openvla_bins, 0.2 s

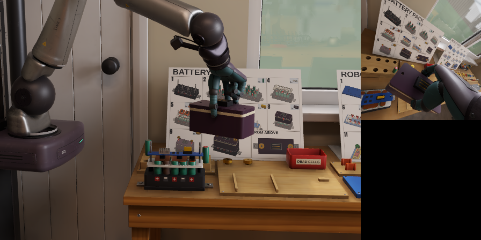R 106 -27 1388, -2 98 22, 55 -17 82, 66, tips 16 7 125, 23 89 126, 6 89 125, -11 42 56, -22 42 51. Base. Camera 475, 1 -98 -22

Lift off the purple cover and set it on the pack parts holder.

152 138 131 128 156 135 137 128 128 128 128 128 128 128 128 128 128 128 128 128 128 128 128 128 128
